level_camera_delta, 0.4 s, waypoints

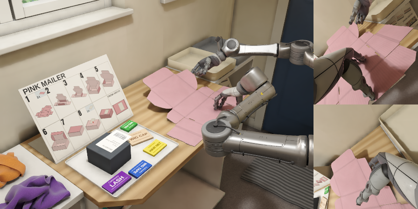R 201 697 1437, -58 35 -74, -52 54 66, 70, tips 9 -10 133, 16 104 136, 6 47 80, -11 43 71. L 338 771 1203, 2 100 -4, 67 -4 -74, 104, tips 9 10 133, 25 -112 135, 7 -117 134, -11 -114 132. Base. Camera 1591, 0 52 85, 100 0 0

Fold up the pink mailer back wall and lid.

R518474491499496516499t500500500i501498500m500500500r500500500 L500511499496500496500t500500500i500500500m501506503r500500500 B500500500
